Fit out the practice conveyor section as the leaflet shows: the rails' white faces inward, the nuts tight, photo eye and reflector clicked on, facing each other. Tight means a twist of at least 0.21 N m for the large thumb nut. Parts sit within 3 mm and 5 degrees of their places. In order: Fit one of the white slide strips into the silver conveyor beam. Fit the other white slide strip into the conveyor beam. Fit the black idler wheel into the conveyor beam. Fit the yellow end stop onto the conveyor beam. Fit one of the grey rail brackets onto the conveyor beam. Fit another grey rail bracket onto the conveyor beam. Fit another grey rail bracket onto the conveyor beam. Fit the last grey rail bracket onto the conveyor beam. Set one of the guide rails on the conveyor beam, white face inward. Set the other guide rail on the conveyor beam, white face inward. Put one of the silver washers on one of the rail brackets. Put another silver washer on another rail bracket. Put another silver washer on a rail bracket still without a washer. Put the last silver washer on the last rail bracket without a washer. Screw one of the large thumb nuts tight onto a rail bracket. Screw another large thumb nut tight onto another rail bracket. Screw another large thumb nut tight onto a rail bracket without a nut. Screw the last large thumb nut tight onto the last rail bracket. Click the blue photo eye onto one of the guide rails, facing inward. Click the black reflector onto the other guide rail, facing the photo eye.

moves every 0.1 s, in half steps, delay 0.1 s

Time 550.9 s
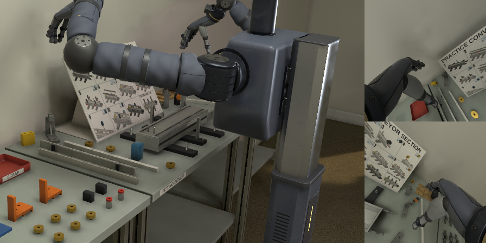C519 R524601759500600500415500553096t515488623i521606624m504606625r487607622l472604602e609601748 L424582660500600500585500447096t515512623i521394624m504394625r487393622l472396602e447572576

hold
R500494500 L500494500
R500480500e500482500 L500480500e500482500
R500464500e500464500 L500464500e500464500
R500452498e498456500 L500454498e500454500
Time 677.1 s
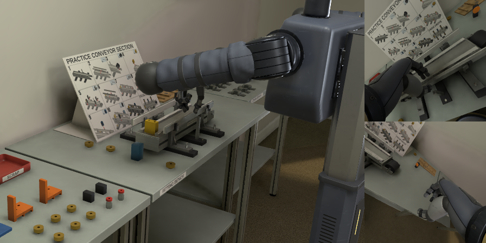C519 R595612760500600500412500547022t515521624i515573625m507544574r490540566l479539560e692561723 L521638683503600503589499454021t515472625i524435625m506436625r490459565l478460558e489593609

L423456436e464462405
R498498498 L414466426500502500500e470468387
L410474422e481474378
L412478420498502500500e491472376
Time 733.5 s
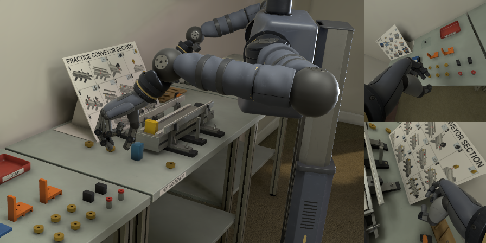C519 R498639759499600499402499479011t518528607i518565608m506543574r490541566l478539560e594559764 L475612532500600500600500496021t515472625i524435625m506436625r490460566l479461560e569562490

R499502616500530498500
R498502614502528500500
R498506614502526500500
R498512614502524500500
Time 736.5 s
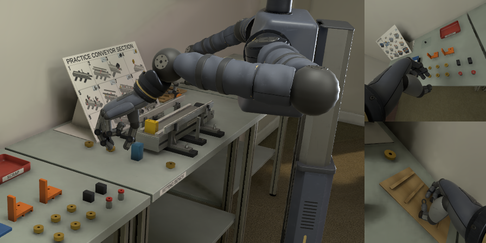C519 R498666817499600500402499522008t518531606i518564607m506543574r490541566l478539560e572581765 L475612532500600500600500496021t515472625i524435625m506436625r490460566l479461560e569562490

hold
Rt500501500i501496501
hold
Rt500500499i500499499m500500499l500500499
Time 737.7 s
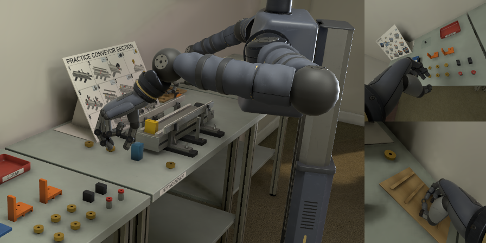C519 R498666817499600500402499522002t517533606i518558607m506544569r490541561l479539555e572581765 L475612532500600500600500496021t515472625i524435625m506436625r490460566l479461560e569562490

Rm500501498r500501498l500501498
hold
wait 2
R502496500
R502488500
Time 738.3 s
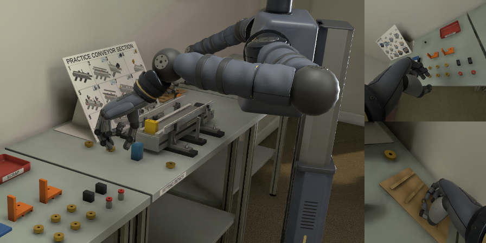C519 R498666817499600500402499522003t517533606i518558608m506545565r490542558l478541552e572581765 L475612532500600500600500496021t515472625i524435625m506436625r490460566l479461560e569562490

R500484500
R500480498t501502499i501498499
R502466494500498500500m500499501r500500501l500500501
R504454486500496500500i500498499m500499502
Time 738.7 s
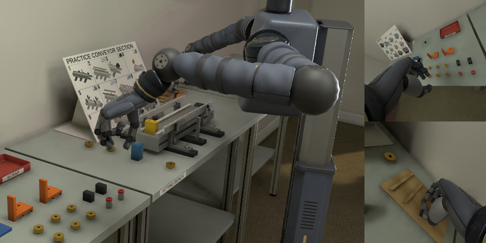C519 R498663816500600500402500522003t517533607i518558608m506545565r490542558l478541552e573579766 L475612532500600500600500496021t515472625i524435625m506436625r490460566l479461560e569562490

R511448456500488500500t500503499i500497499r500500502l501500502
R520448428500480500500
R526458407500472500500
R528474395498466500500
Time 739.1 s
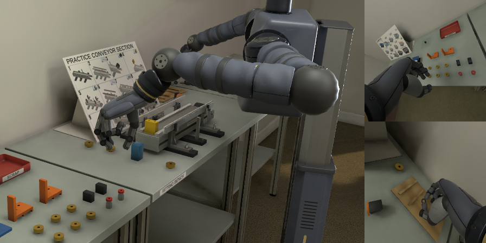C519 R500653808500600500401500514002t518533607i518558608m506544567r490542560l479541554e583569766 L475612532500600500600500496021t515472625i524435625m506436625r490460566l479461560e569562490

R528488393498460498500
R526496393498456498500t501504498i501496498e536478493
R522496392498452500500m500501500r500500499l500500499
R514496392498452500500t501505498i501495498m500501499r500500498
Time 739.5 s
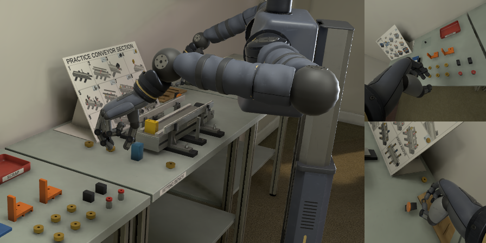C519 R506649785500600501401501485002t518533607i518558608m506544567r490542560l479541554e592561765 L475612532500600500600500496021t515472625i524435625m506436625r490460566l479461560e569562490

R506496390498452498500t500505498m500501498l500500498
R496496390498452498500r499501498
R482496392498454500500
R470496393498456500500
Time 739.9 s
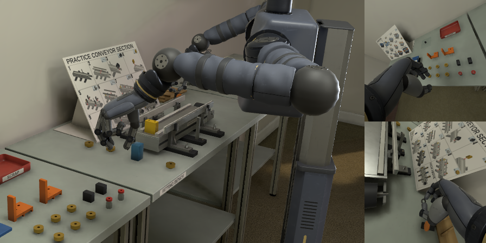C519 R508648761501600500413501451003t518533607i519558608m506545565r490542558l479541553e594560764 L475612532500600500600500496021t515472625i524435625m506436625r490460566l479461560e569562490

R462498397498460500500t500504498i500496498
R458502401498464500500t500503498i500497498m500499501r500500501l500500501
R460512411500472500500r500499502
R466524427500480500500m500499502l500500502
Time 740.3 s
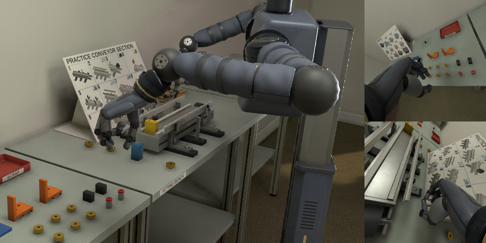C519 R500647739501600500431500427003t517533607i518558608m506545565r490542558l478541553e586567766 L475612532500600500600500496021t515472625i524435625m506436625r490460566l479461560e569562490

R479534458498488500500
R492536484
R500522498
hold
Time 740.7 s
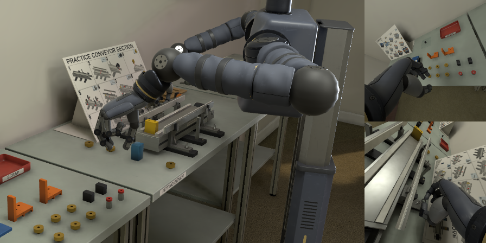C519 R495654728501600500439500421002t517533607i518558608m506543567r490541560l478541554e577574766 L475612532500600500600500496021t515472625i524435625m506436625r490460566l479461560e569562490

R502500500
hold
R500502500
R500506498
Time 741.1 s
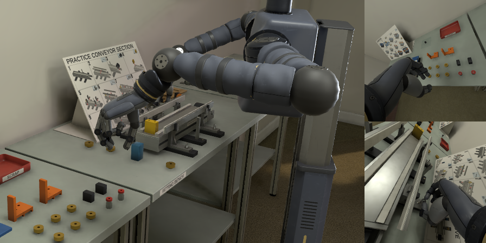C519 R496655728501600499439500421002t517533607i518558608m506543567r490541560l478541554e577574766 L475612532500600500600500496021t515472625i524435625m506436625r490460566l479461560e569562490

R500512498502500502500
R502512498
R502508498
R500504498
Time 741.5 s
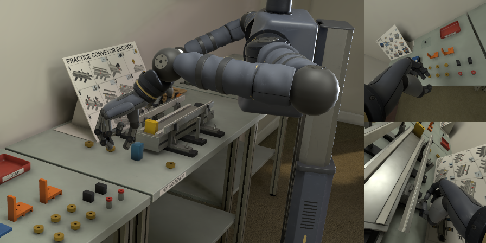C519 R496657728500600500439500421002t517533607i518558608m506543567r490541560l478541554e577574766 L475612532500600500600500496021t515472625i524435625m506436625r490460566l479461560e569562490

hold
hold
hold
R500500500
R500502502498502500500
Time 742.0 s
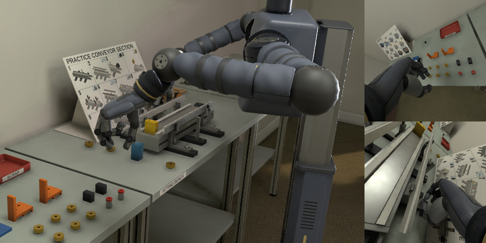C519 R496658728500600500439500421002t517533607i518558608m506543567r490541560l478541554e577575766 L475612532500600500600500496021t515472625i524435625m506436625r490460566l479461560e569562490

R500506502
R500510500
R500512500
R500512500
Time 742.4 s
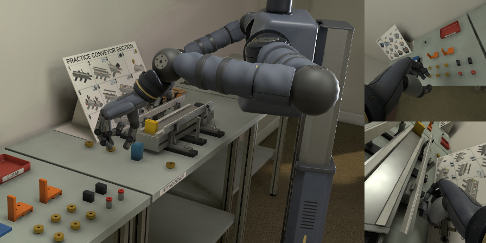C519 R496659728500600499438499421002t517533607i518558608m506543567r490541560l478541554e576575766 L475612532500600500600500496021t515472625i524435625m506436625r490460566l479461560e569562490

R500510500
R502510500
R500510500
R500506500
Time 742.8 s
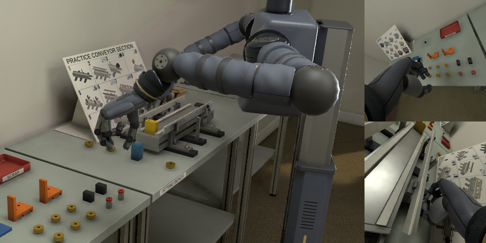C519 R496661728500600500438500421002t517533607i518558608m506543567r490541560l478541554e576576766 L475612532500600500600500496021t515472625i524435625m506436625r490460566l479461560e569562490

hold
hold
Rt501502499m500500501r500500501
Rt500501500i500499499
Rt500499500i500501500m500500499r500500499
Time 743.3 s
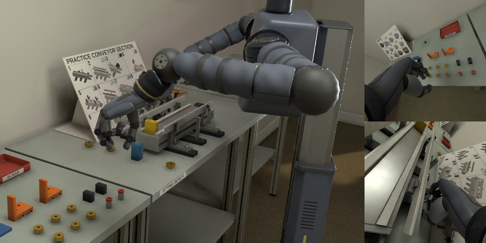C519 R496662728500600500438500421002t517533607i518558608m506543567r490541560l478541554e576576766 L475612532500600500600500496021t515472625i524435625m506436625r490460566l479461560e569562490

Rt500498500i500502500m500500499r500500499
Rt500497500i500504500
Rt500495501i499507500m500500503r500500502l500500502
Rt500497500m500500505l501498503
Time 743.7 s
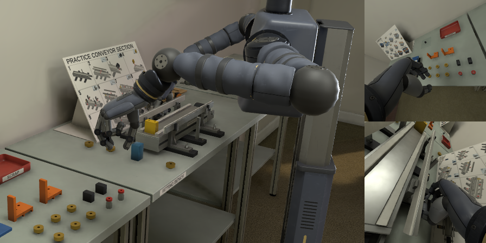C519 R496662728500600500438500421004t518532607i518559608m506543567r490541560l478541555e576576766 L475612532500600500600500496021t515472625i524435625m506436625r490460566l479461560e569562490

Rm500500506
Rr500500502l501499503
Rm500500503r500500502
Rr500500502
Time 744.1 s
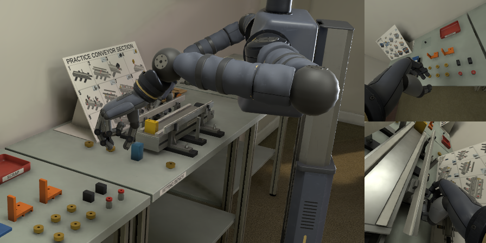C519 R496662728500600500438500421011t518529607i517566608m506543573r490541563l479539558e576576766 L475612532500600500600500496021t515472625i524435625m506436625r490460566l479461560e569562490

R500486500r500500502l500500501
R500468500
R500458500
R502460500r500499501
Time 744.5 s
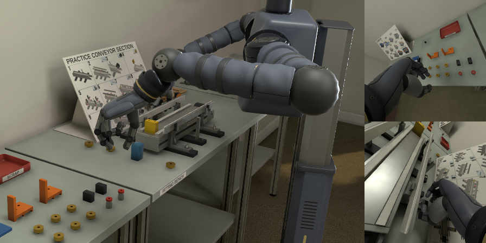C519 R496657728500600500438500421011t518528607i517566608m506543574r490541565l478539559e577575766 L475612532500600500600500496021t515472625i524435625m506436625r490460566l479461560e569562490

R500474500
Rr500499501
hold
R500500500
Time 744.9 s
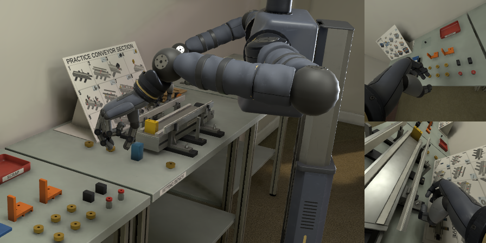C519 R496653728500600500438500421011t518528607i517566608m506543574r490540566l478539559e578573766 L475612532500600500600500496021t515472625i524435625m506436625r490460566l479461560e569562490

hold
Rt500499502i499502503
Rt501491510i498511512
Rt502479517i497526516
Rt501467514i499534511
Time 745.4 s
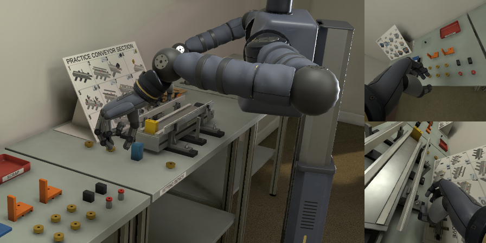C519 R496653728500600500438500421020t518523613i516573617m506543574r490540566l478539559e578573766 L475612532500600500600500496021t515472625i524435625m506436625r490460566l479461560e569562490

Rt498470507i501524504
Rt497480500i501512499
Rt496491498i500504499
Rt498497499
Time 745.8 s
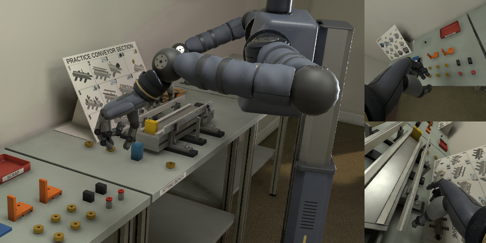C519 R496653728500600500438500421069t517490624i515603624m506543574r490540566l478539559e578573766 L475612532500600500600500496021t515472625i524435625m506436625r490460566l479461560e569562490

hold
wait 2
R486494486t500502500i500495501
R471488467500502500500t500510502i500485502
R453482447500504500500t500512501i500484501
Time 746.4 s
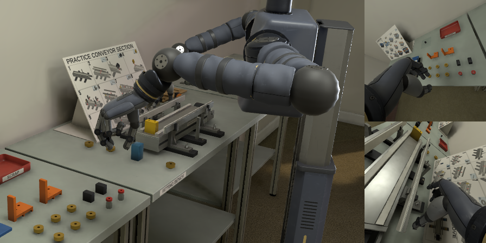C519 R495653728500600500438500421072t515488623i515605624m506543574r490540566l478539559e577574766 L475612532500600500600500496021t515472625i524435625m506436625r490460566l479461560e569562490

R437476433500506500500t500515501i500487501
R430472422500510500500t500511500i500489500e426530488
R426470420502512500500t500512500i500488500
R426468418502512500500t500512500i500490500
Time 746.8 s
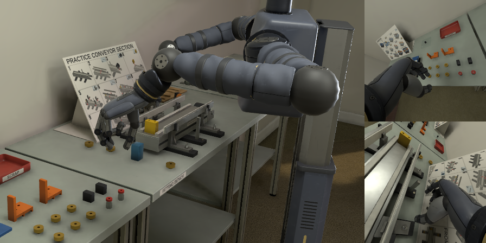C519 R482648713500600499434500424045t515504625i515586626m506543574r490540566l478539559e566580765 L475612532500600500600500496021t515472625i524435625m506436625r490460566l479461560e569562490

R426470418500512500500t500511500i500495500
R426470418500514502500t500501500i500497500
R426470418500514502500t500504500i501492499m500500497r500501498l501501498
R426470418500514500500t500498500i500499500m500501500r500501500l501500500
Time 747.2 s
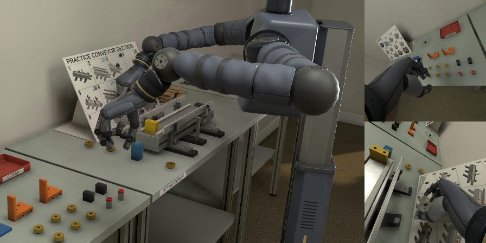C519 R466641696500600500428500431029t515516625i515576626m506543574r490540566l478539559e547586759 L475612532500600500600500496021t515472625i524435625m506436625r490460566l479461560e569562490

R426470418500514500500t500505499i500497499m500500499e409504446
R426470416500514502500t500502500i499504500m500500502r500500501l500500501e411498440
R426474416500512502500
R430488414500510500500
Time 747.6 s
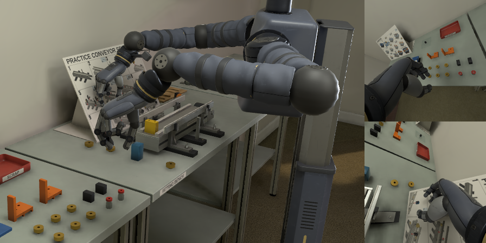C519 R449635678501600500421500439025t515518624i515573625m506543573r490541566l479539559e527587747 L475612532500600500600500496021t515472625i524435625m506436625r490460566l479461560e569562490

R434508415500510500500i500501500
R452544425500508502500
R473574441500506502500
R497586466
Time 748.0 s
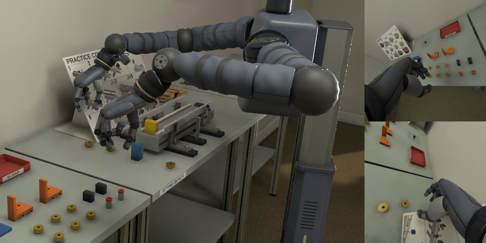C519 R436637660501600500417501445026t515518625i515576625m506543574r490541566l479539559e512590730 L475612532500600500600500496021t515472625i524435625m506436625r490460566l479461560e569562490

R512580486500502502500e506534488
R516566498
R512544500
R506524500
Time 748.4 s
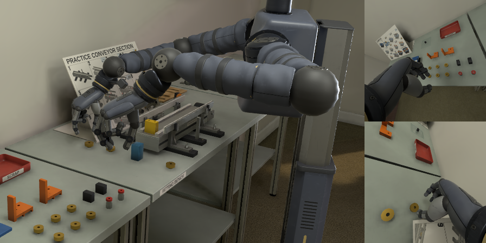C519 R436653655501600500416501446027t515518625i515576625m506543574r490541566l479539559e512597726 L475612532500600500600500496021t515472625i524435625m506436625r490460566l479461560e569562490

hold
R500500500
hold
hold
hold
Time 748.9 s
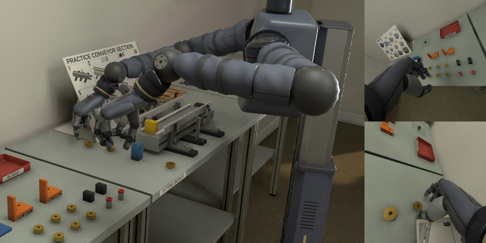C519 R437656655500600500416500446027t515518625i515576625m506543574r490541566l479539559e512599726 L475612532500600500600500496021t515472625i524435625m506436625r490460566l479461560e569562490

R506510502
R510518506
R510522506
R506520504
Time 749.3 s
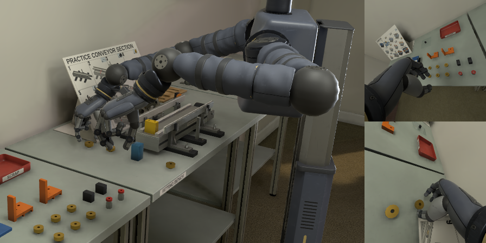C519 R438658655500600500416500446027t515518625i515576625m506543574r490541566l479539559e513600726 L475612532500600500600500496021t515472625i524435625m506436625r490460566l479461560e569562490

R504518502
R502514502t500505500i500496500
R500510500t500506500
R500508500i500496500
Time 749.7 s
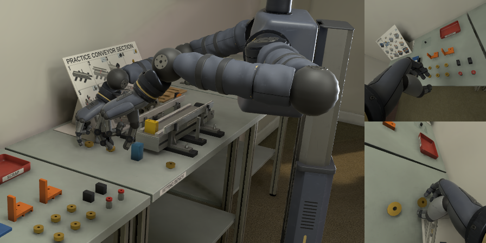C519 R439662656500600500416500446025t515519625i515575625m506543574r490541566l479539559e514602726 L475612532500600500600500496021t515472625i524435625m506436625r490460566l479461560e569562490

Rt500505500i500496500
Rt500505500i500496500
Rt500505500i500496500
Rt500505500i500496500
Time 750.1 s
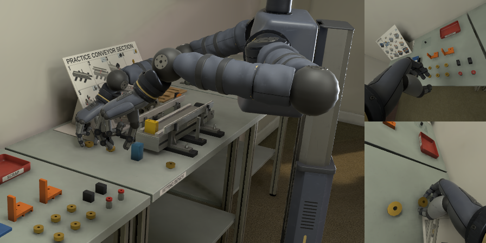C519 R439663656500600500416500446015t515526625i515569625m507543574r490541566l479539559e514602726 L475612532500600500600500496021t515472625i524435625m506436625r490460566l479461560e569562490

Rt500501499i500500501
Rt500505498i501496499m500500499
Rt500509498i501491498m500500497r500500497l500500498
Rt501511497i502488496
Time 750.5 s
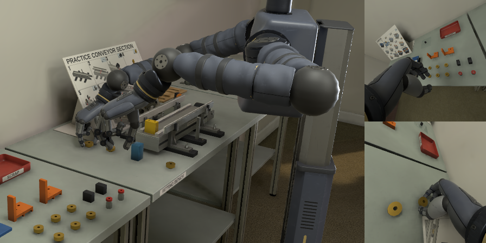C519 R439663656500600500416500446013t515528624i515569626m507543574r490541566l479539559e514602726 L475612532500600500600500496021t515472625i524435625m506436625r490460566l479461560e569562490

Ri501489497m500500497r500500497l501500497
Rt500511497i501489497m500500497r500500497
R500496500m500500497l501501498
R498484500m500500497r500500497l500500498
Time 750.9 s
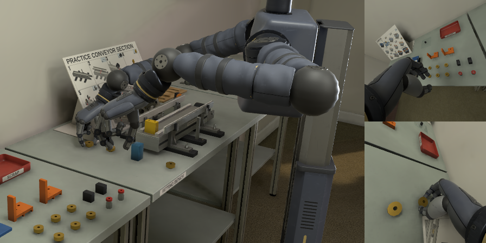C519 R439663656500600500416500446012t515529624i515567625m507544570r490541562l479539556e514602726 L475612532500600500600500496021t515472625i524435625m506436625r490460566l479461560e569562490

R494464500m500500497l500500498
R488438502m500500497r500501497l500500498
R482414504500498502500e484456508
R484396508500496500500t501511498m500500497r500501497l500501498e484444512
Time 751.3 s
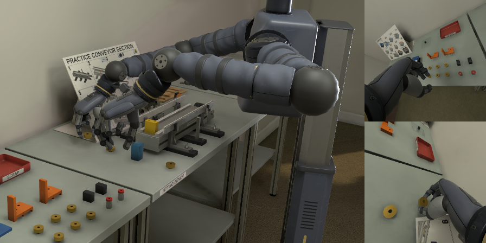C519 R437653656500600500416500446012t515529624i515567625m507544566r490541559l479540554e513599727 L475612532500600500600500496021t515472625i524435625m506436625r490460566l479461560e569562490

R492388516500494500500
R523402531500488500500
R557432547500482500500m500501499r500501499l500501499
R581480558500478500500
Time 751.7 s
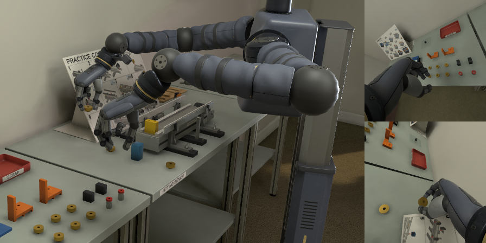C519 R439632661499600500420499440012t515529625i515567625m507544564r490542557l478541552e513588732 L475612532500600500600500496021t515472625i524435625m506436625r490460566l479461560e569561490

R593522558500474498500
R597546556500474498500
R593554552500476498500
R581556544500482498500e573506548
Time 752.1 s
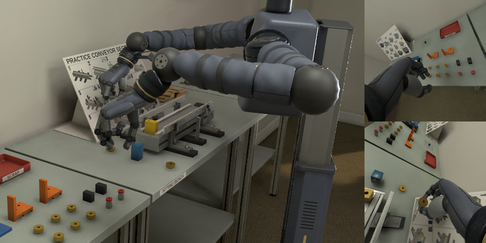C519 R456635672499600500430499428012t515529625i515567625m507544563r490542556l478542551e527588747 L475612532500600500600500496021t515472625i524435625m506436625r490460566l479461560e569561490

R565554533498486498500e559502535
R542550521
R518542510500498500500
R504524502
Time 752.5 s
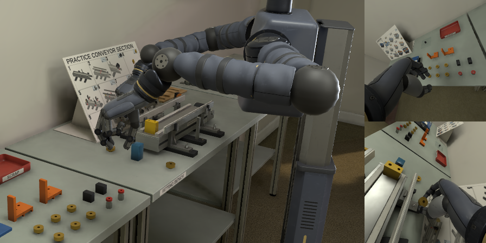C519 R470647680499600499438499422012t515529625i515567625m507544563r490542556l478542551e540590755 L475612532500600500600500496021t515472625i524435625m506436625r490460566l479461560e569561490

hold
hold
hold
R502508500500498498500
R504514500
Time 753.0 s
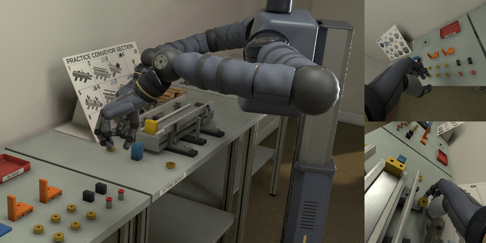C519 R470649680499600500438499422012t515529625i515567625m507544563r490542556l478542551e541591755 L475612532500600500600500496021t515472625i524435625m506436625r490460566l479461560e569561490

R504514498
R502508500
R502504500
hold
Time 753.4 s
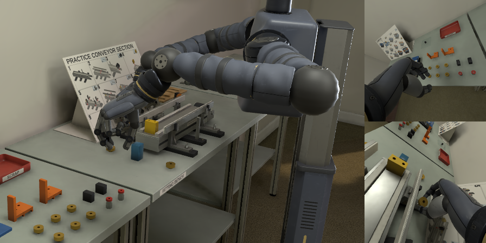C519 R471652679500600500439500421012t515529625i515567625m507544563r490542556l478542551e541592754 L475612532500600500600500496021t515472625i524435625m506436625r490460566l479461560e569561490

hold
hold
R500502500
R500504500
R500506500
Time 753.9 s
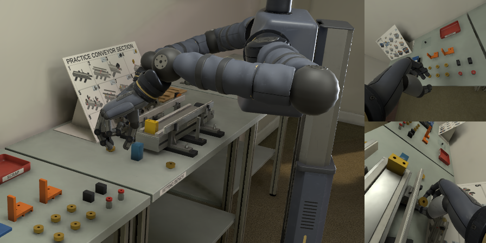C519 R471652679500600500439500421012t515529625i515567625m507544563r490542556l478542551e541592754 L475612532500600500600500496021t515472625i524435625m506436625r490460566l479461560e569561490

R498508500
R498510500
R500510500
R502508500
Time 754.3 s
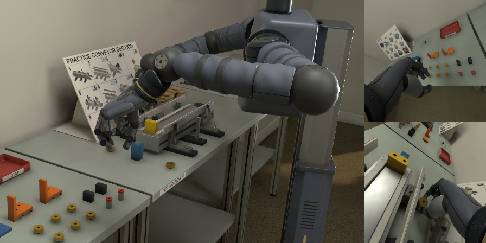C519 R471654679500600500439500421012t515529625i515567625m507544563r490542556l478542551e541593754 L475612532500600500600500496021t515472625i524435625m506436625r490460566l479461560e569561490

R502508500
R500508500
hold
R500500500t500512497r499501499
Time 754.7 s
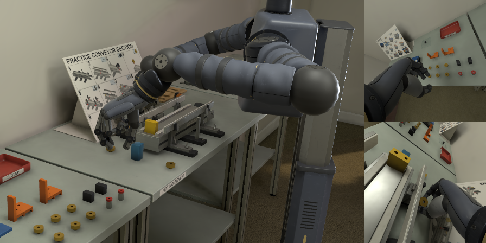C519 R471656679500600500439500421012t515529625i515567625m507544563r490542556l478542551e541594754 L475612532500600500600500496021t515472625i524435625m506436625r490460566l479461560e569561490

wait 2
R500500502498496498500t500506498i501495499
R502500506494492492500t501500500i500499500r501500500
R502500508492488488500t500498500i500501500
R502500510492486486500t500496500i500501499
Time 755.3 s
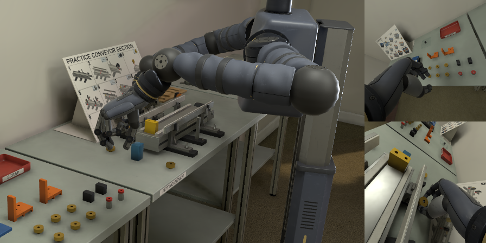C519 R471656680503600498441500419012t516529624i515569625m507544563r490543556l478542551e541593753 L475612532500600500600500496021t515472625i524435625m506436625r490460566l479461560e569561490

R502500510494488488500t499495500i500502499
R502500510t500491500i501504500m500499503r499499502l500499501
R500500512t500493500i501503500m500500506r500496504l500500503
R498500514i501502500m500499507r500498506l500499503
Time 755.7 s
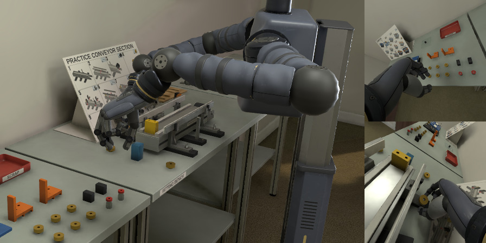C519 R471656681511599494448501415021t515524624i514575625m507544564r490543556l478541551e539594753 L475612532500600500600500496021t515472625i524435625m506436625r490460566l479461560e569561490

R498500514i501500500m500500506r500499504l501497504
R498500514m499500505r500500502l501498505
R498500514i500496500r500500502
R502500512i500494500m500500502r500500502l500501503
